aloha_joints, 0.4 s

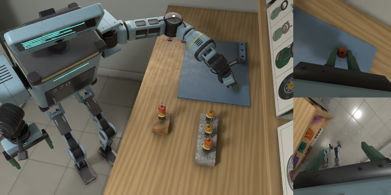R joints 3 133 39 113 127 -81 43, 431 -291 243, 0 0 -100, 0 -100 0, 110. L joints 110 73 -92 77 -123 64 68, 567 666 28, 34 46 -82, 80 -59 0, 29. Torso joints 382. Base. Camera 1048 -246 1055, -53 38 -76, 62 78 -4
[1.924, 1.275, -1.599, 1.346, -2.148, 1.111, 1.193, 0.26, 0.060, 2.314, 0.689, 1.965, 2.221, -1.420, 0.758, 1.00, 0.382, 0.000, 0.000, 0.000]

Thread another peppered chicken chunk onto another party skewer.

[1.961, 1.291, -1.570, 1.374, -2.138, 1.167, 1.157, 0.20, 0.060, 2.314, 0.688, 1.965, 2.221, -1.420, 0.758, 1.00, 0.382, 0.000, 0.000, 0.000]
